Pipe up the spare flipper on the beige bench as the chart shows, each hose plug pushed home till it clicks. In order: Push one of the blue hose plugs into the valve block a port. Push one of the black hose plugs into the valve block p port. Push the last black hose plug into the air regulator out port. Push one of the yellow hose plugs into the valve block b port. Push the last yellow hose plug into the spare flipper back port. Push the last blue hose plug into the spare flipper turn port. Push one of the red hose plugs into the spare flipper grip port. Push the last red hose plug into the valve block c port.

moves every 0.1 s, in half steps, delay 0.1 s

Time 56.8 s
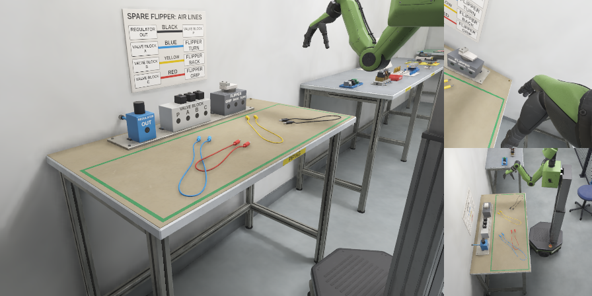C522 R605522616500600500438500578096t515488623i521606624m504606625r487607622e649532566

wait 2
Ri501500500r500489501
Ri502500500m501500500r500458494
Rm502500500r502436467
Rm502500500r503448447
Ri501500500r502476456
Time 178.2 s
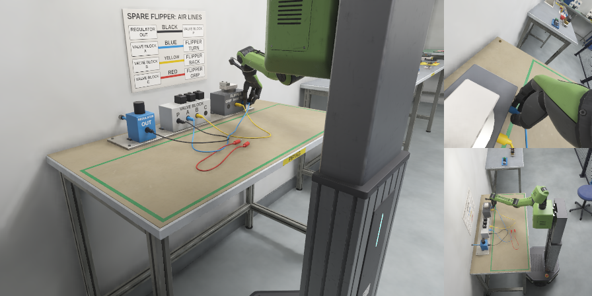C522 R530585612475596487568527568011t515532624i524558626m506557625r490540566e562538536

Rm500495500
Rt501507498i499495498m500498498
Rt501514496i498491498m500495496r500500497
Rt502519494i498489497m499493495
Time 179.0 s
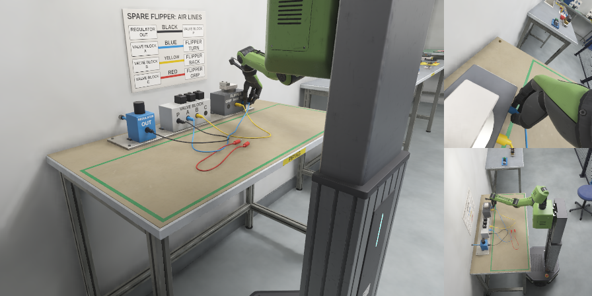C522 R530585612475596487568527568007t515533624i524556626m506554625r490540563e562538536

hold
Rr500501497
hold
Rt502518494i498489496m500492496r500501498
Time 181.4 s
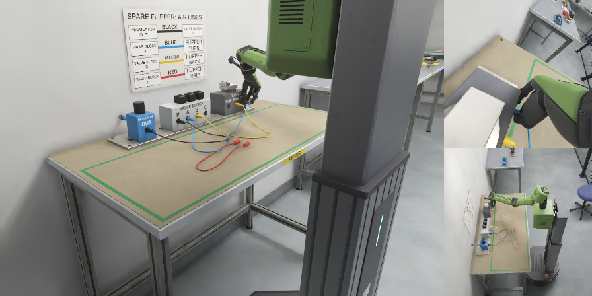C522 R528584614474595483569531566006t508535623i525556626m500555626r490543556e558534539

R478502501
R480502503
R482502507502498502500
R484504509
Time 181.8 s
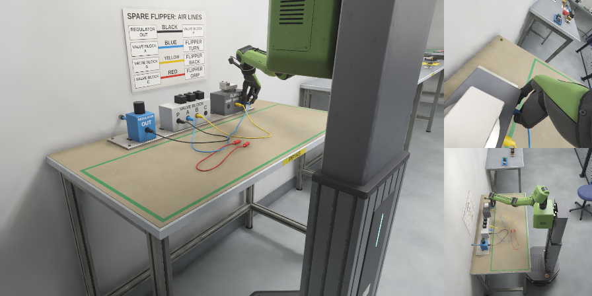C522 R528585614473595484568531566006t509535623i525557626m500555626r490543556e558534539

R488502505504498502500
R494502498506498500500
R502502494506500498500
R508504490504500498500
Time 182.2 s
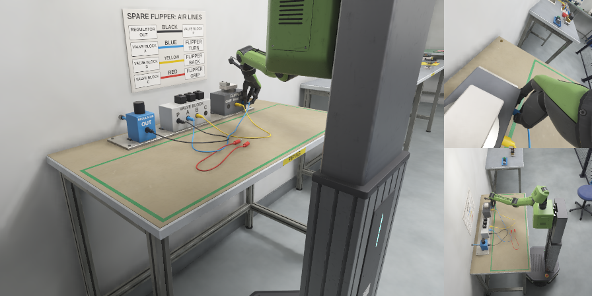C522 R528585614474595485568529567006t509535624i525556626m500554626r490543556e559535538

R508504492
R506504494500500498500
R506504494
hold
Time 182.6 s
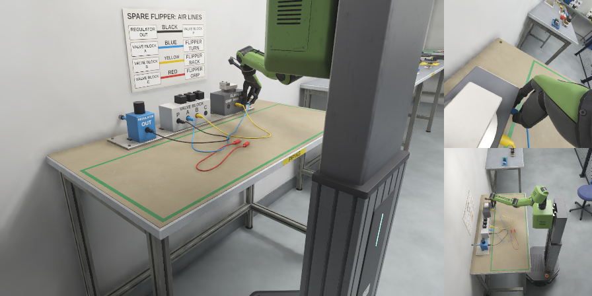C522 R529585613475596487568527568006t512535624i526556626m501553625r490543556e561537537

hold
R506504496t505524491i495486495m504489494r500500501
R508504496t504510496i497497497m504498497r500499505
R508502496500500498500t503497499i499507499m504509499r500500507
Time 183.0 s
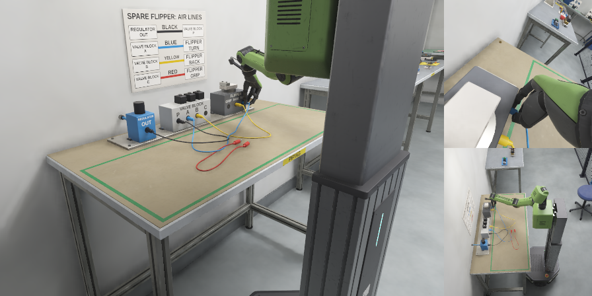C522 R529585613475596487568527568006t513534624i525556626m503553625r490543556e561538537

R506500498t501494500i501510499m502512500r500498508
R506488502t500493501i500510500m501513501r500498506
R506472504i499505500m501507501
R510458490502498496500t500498500m501502500
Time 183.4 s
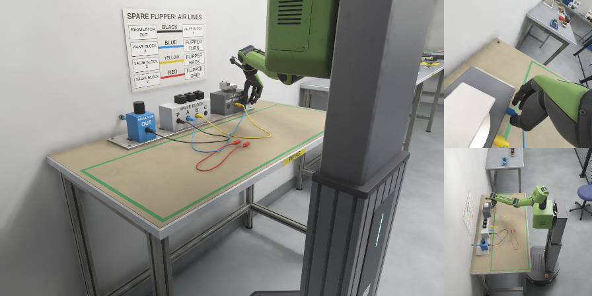C522 R531584612476596487569526568021t515529624i525565625m506564625r490541565e562538537

R517450467504494492500
R517462443506488490500t500501500m500499500
R515484423508482492500
R508500422506482492500
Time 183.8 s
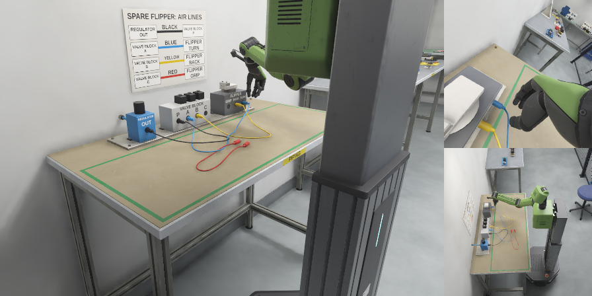C522 R534574604482598490565519573024t515527624i524566625m507566625r490540566e568542534

R505506430502484494500
R502506454500490496500
R499504480
hold
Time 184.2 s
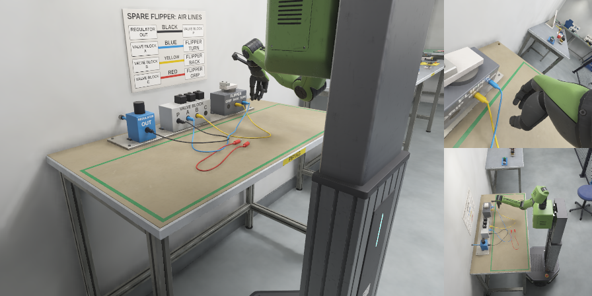C522 R536575591486599491559515580024t515528625i524566625m506566625r490540566e577550526

hold
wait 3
R498500500
hold
hold
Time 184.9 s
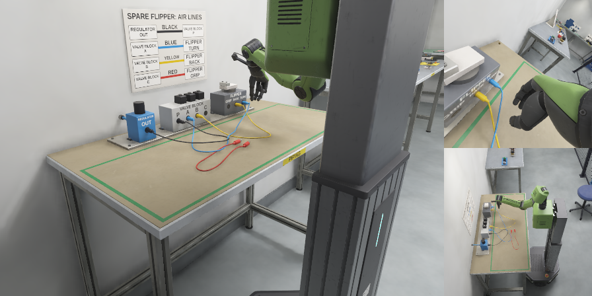C522 R536575591486599490559516580024t515528625i524566625m506566625r490540566e576550526

hold
R500494500
R500482500e500484500
R500468500e500468500
R500456500e500458500
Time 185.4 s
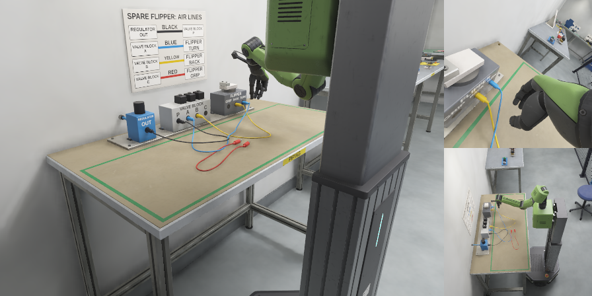C522 R536572591486599490559516579024t515528625i524566625m506566625r490540566e576549526

R500448498e498456502
R500452500e498458502
R500460500e500460500
R500462500e500460498
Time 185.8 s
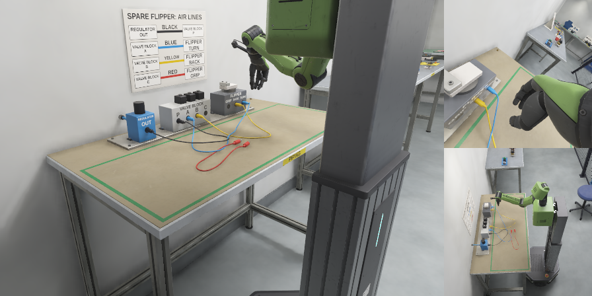C522 R536563591486599491559515579024t515528625i524566625m506566625r490540566e576540527

R500460500e500460500
R500460500e500462500
R500462500e500462500
R500462500e500462500
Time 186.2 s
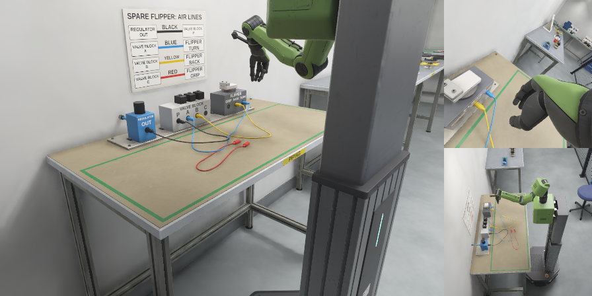C522 R536553591487599491559515579024t515528625i524566625m506566625r490540566e576531527

R500464498e500462498
R500468498e502462496
R498480500e502470496
hold
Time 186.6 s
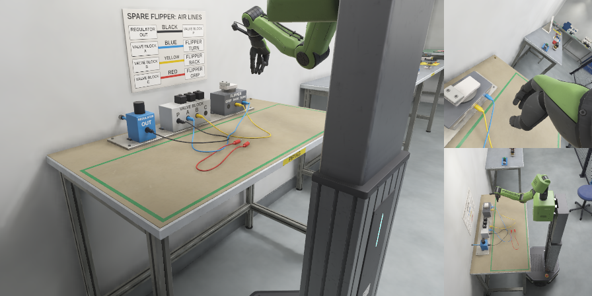C522 R536545591486599491559516580024t515528625i524566625m506566625r490540566e576522526

hold
hold
hold
hold
B500500502
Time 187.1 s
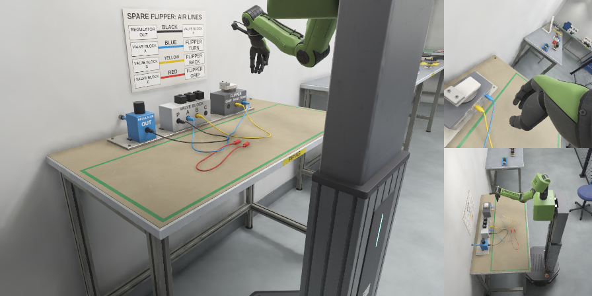C522 R536546591486599490559516580024t515528625i524566625m506566625r490540566e576521526

B500500508
R500498500 B500500519
R498498500500500500500 B500500531
B500500542
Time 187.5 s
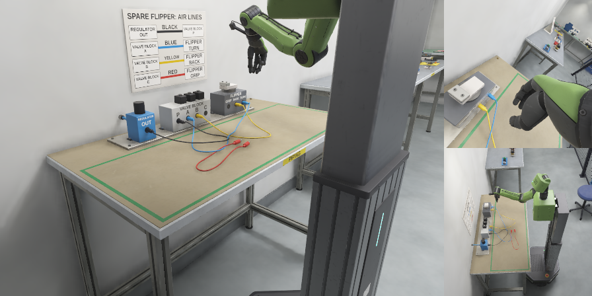C522 R532545591486599490556516581024t515528625i524566625m506566625r490540566e574521526

R496500498 B500500551
B500500560
B500500566
B500500571
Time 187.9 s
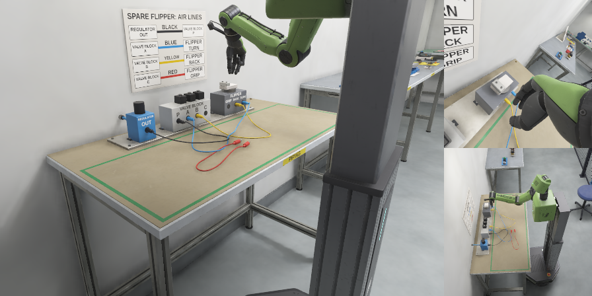C522 R511545586488599488546516588024t515528625i524566625m506566625r490540566e558521528

B500500574
B500500577
B500500578
B500500576
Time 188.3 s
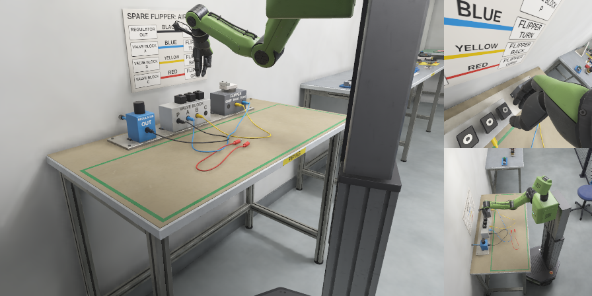C522 R473545569491599486522516596024t515528625i524566625m506566625r490540566e536521525

B500500572
R500500498 B500500568
B500500562
B500500554
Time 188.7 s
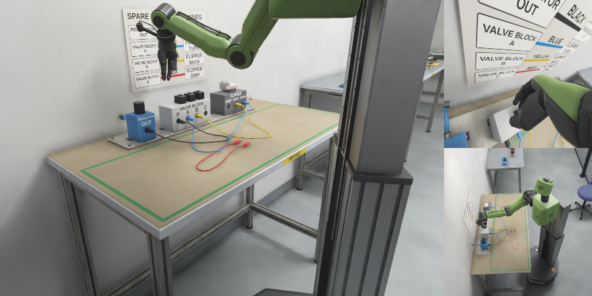C522 R444545547495599484500516599024t515528625i524566625m506566625r490540566e515521518

B500500544
B500500534
R502498502 B500500524
B500500512
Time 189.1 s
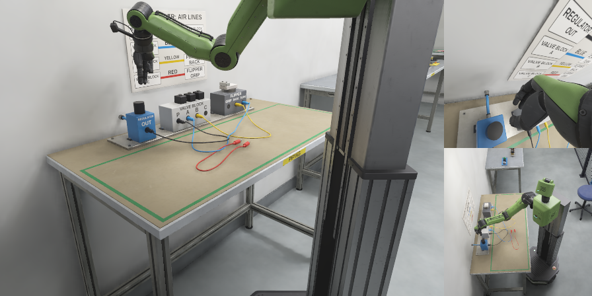C522 R428545529497599483486516598024t515528625i524566625m506566625r490540566e503521511

R502500502 B497500503
B487500500
B473500499
B460500500
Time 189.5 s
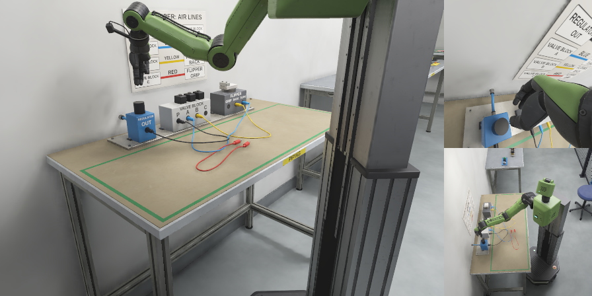C522 R427546526498599484484516598024t515528625i524566625m506566625r490540566e503521510

B450500500
B443500500
B440500500
B441500501
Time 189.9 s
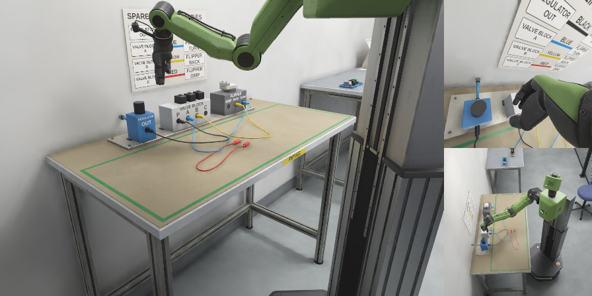C522 R446545527497599484484516598024t515528625i524566625m506566625r490540566e524521510

B445500501
B453500500
B463500500
B475500500
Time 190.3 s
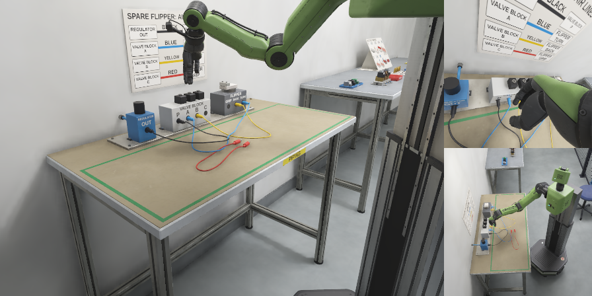C522 R474545527497599484484516597024t515528625i524566625m506566625r490540566e548521511

hold
B498500493
B501500479
B501500462
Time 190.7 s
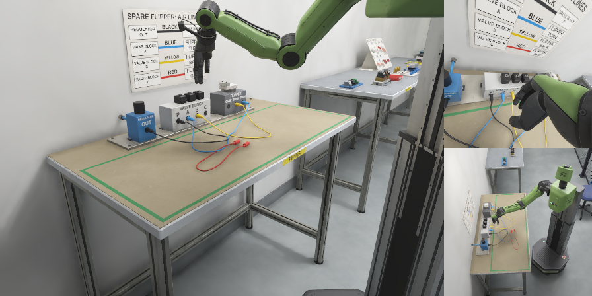C522 R481545528497599484485516598024t515528625i524566625m506566625r490540566e555521511

B500500448
R506498504 B500500438
B500500433
B500500432
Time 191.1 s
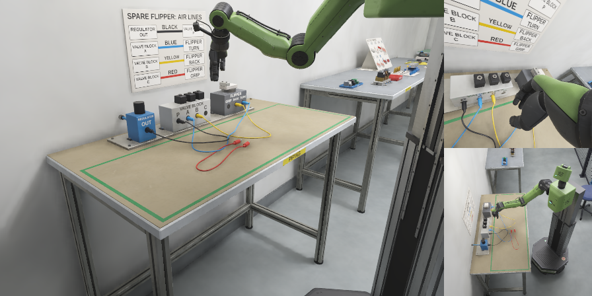C522 R493545544495599484497516599024t515528625i524566625m506566625r490540566e568521519

R498500498 B500500436
B500500443
B500500454
B500500468
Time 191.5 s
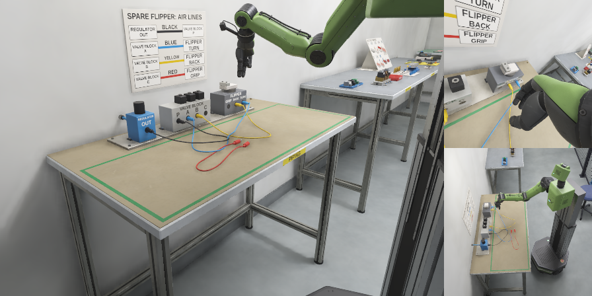C522 R518545565492599486517516597024t515528625i524566625m506566625r490540566e586521526

R498500498 B500500485
R496500498
hold
hold
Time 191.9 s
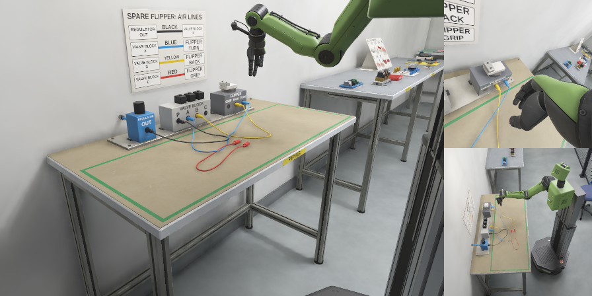C522 R530545572491599486524516596024t515528625i524566625m506566625r490540566e592521527

hold
R498504492498488496500
R491510484496474490500
R485514475493462484500
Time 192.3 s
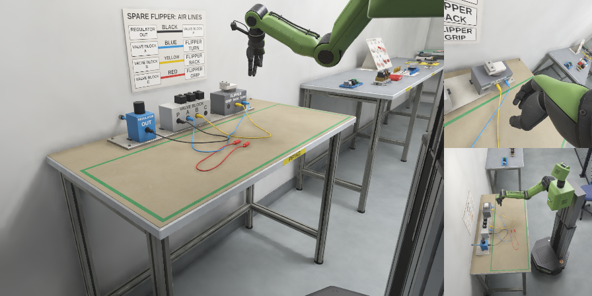C522 R529545572491599486523516596024t515528625i524566625m506566625r490540566e591521527

R483516469491454482500
R482520467489452482500
R482520467489452482500
R482520465489452482500
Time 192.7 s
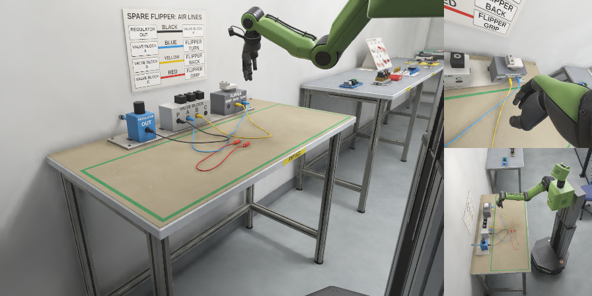C522 R527549565511597479491522597024t515528625i524566625m506566625r490540566e588522523

R482520463489450482500
R482520463489450484500
R482520465489452484500
R484520465487452485500
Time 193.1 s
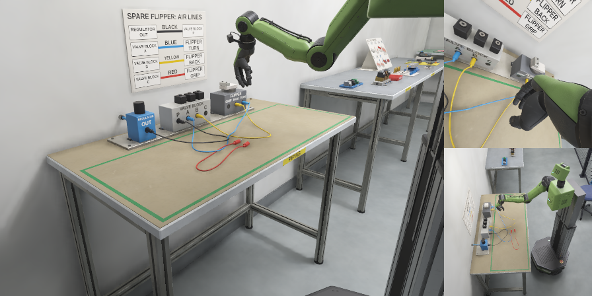C522 R524553558529593479463531588024t515528625i524566625m506566625r490540566e583524519

R484520463487452485500
R484520463487450485500
R484520463487450485500
R486520463487452485500
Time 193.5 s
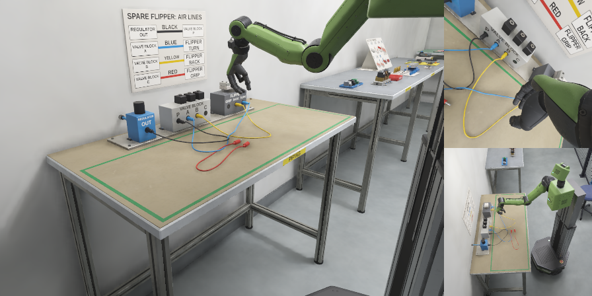C522 R521558550549586487437546562024t515528625i524566625m506566625r490540566e578524514

R488520464485452487500
R488520464485450487500
R488520464485450487500
R490520464485452487500
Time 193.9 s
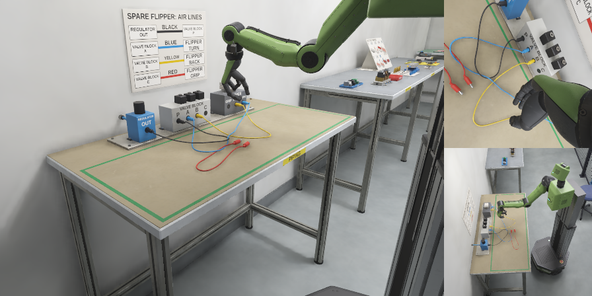C522 R519562543561579499425559530024t515528625i524566625m506566625r490540566e572524509

R490520464483452487500
R490518464483452489500
R492518464483452489500
R494520464481452489500
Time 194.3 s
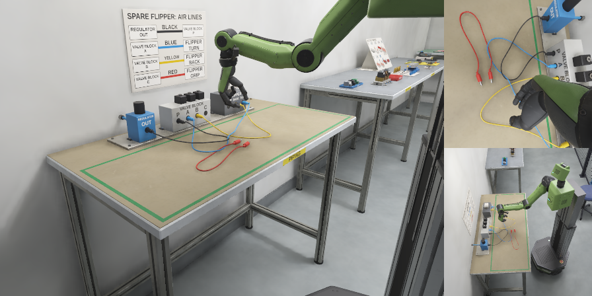C522 R518566537566574512426567498024t515528625i524566625m506566625r490540566e568523504

R494518466481452489500
R492518466482452491500
R495518468482452491500
R497518468480452491500
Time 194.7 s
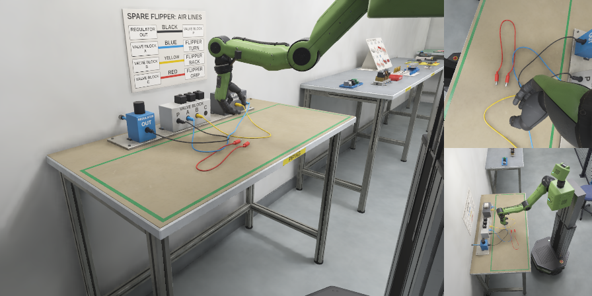C522 R516570529565571529441570459024t515528625i524566625m506566625r490540566e563522500

R497516468480452491500
R497516468478454491500
R499516470478454491500
R499516470478454493500
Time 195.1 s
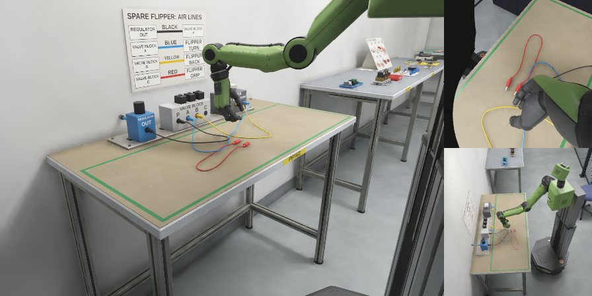C522 R515574523558572539463565434024t515528625i524566625m506566625r490540566e559520497

R499516470476454493500
R501516472476454493500
R501514472474454493500
R501514472474454493500
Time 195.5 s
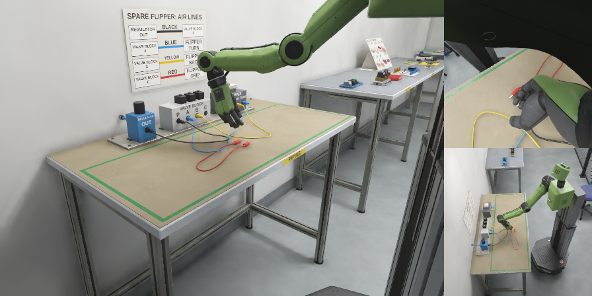C522 R515578517546577544498551414024t515528625i524566625m506566625r490540566e556517494

R503514474472456495500
R505512476472456495500
R505512476472456495500
R505512476470458495500
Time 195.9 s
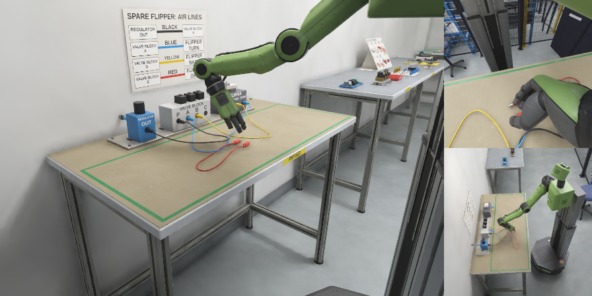C522 R515581512536583542527534410024t515528625i524566625m506566625r490540566e552514492

R505510476470458497500
R507510478468458497500
R509510478466458498500
R509508478466460500500
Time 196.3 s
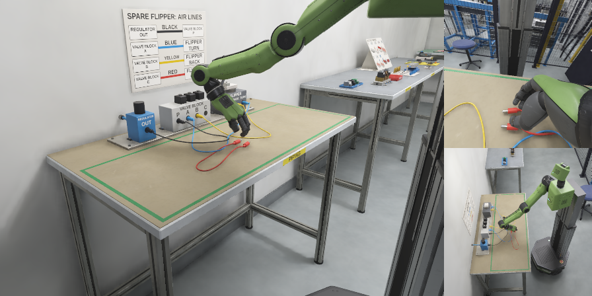C522 R516584505525592530560509420024t515528625i524566625m506566625r490540566e548510492

R509508480468462499500
R507506486474470499500
R504504490482480501500
R504502494490490500500
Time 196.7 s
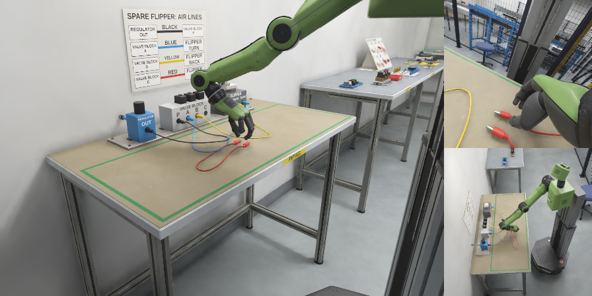C522 R517586501520597513580492440024t515528625i524566625m506566625r490540566e545506491

hold
hold
hold
hold
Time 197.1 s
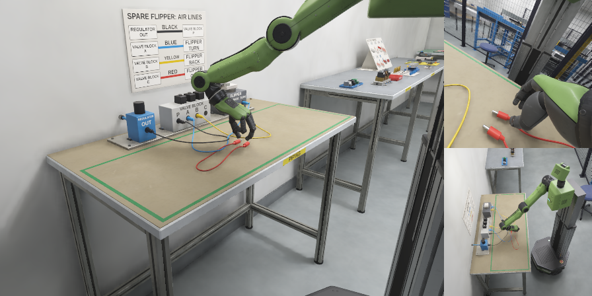C522 R518587500519598510582490444024t515528625i524566625m506566625r490540566e545507491

hold
hold
R500500502
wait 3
R509520512494494506500
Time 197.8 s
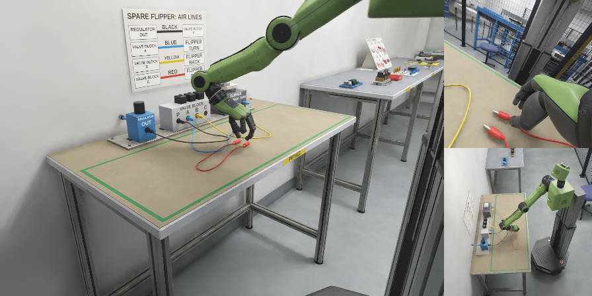C522 R518587500519598510582490444024t515528625i524566625m506566625r490540566e545507491

R517538521491490512500
R515540517495494516500
R506534506501498516500
R502520500500500510500
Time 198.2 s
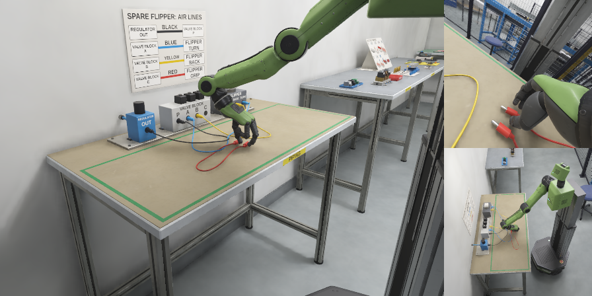C522 R520594503509599507586496448024t515528625i524566625m506566625r490540566e551514491

R498506498500500504500
hold
hold
Rt499504500i500497501m500496501
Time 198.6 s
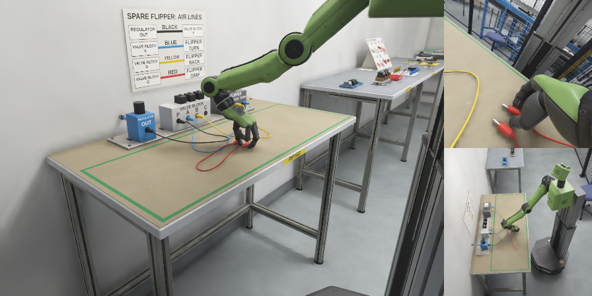C522 R520595503506600508586499449023t516528625i524566625m506566625r490540566e554517490

Rt499505500i500496500
Ri500495500m500495500
Rt500505500i500494500m500494500
Rt500505500i500495500
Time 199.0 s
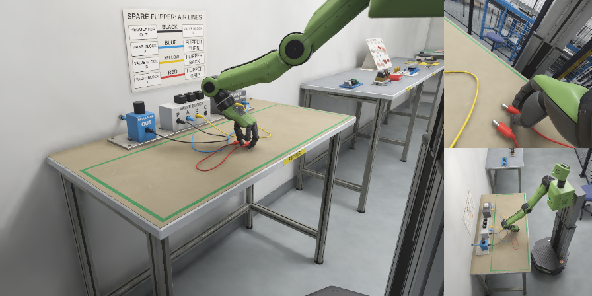C522 R520595503506600507586498449015t515533625i524562625m507564626r490540566e554517490

Rt500505500i500494500m499495500
Rt500500499i500499500m499494500
hold
Rm500495500
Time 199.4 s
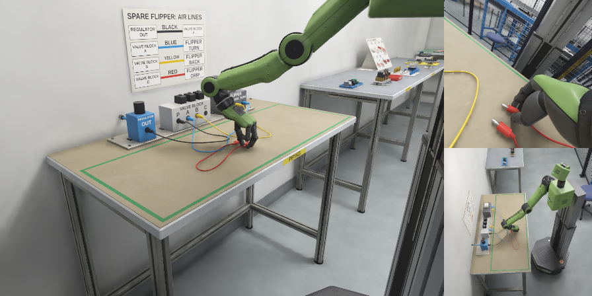C522 R520595502506600507586498449011t515534625i524560626m506559626r490540566e554517490

Rm500494500
Rt501500500m500497499
Rt501507498i499495498m500497498r500500499
Rt501513496i499492497m499495497r500500497
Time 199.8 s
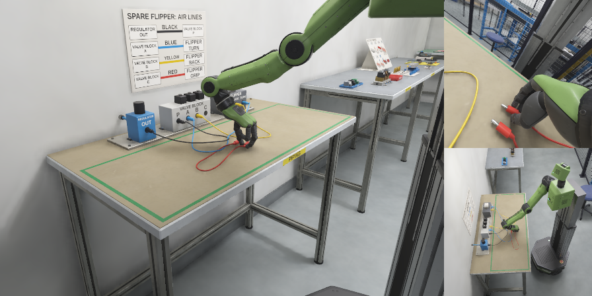C522 R520595502506600507586498449011t515533624i524559626m506557626r490540566e555518490

Rt501518494i498490497m499493497
R498500502r500500497
R498490502500500494500i498491497r500500497
R498476504499502486500
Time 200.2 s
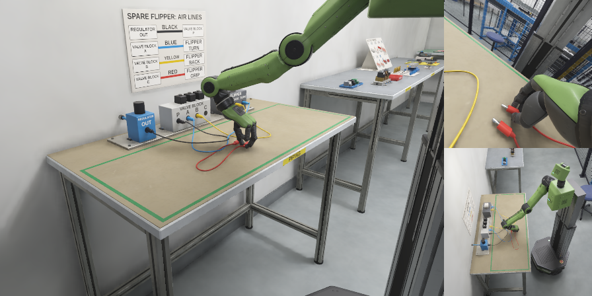C522 R520595503507600507586498449007t515535624i524558626m506556625r490540563e555518490

R498466510507512482500r500500497
R505466514517522479500
R511474520527532481500r500501497
R513484523533538484500
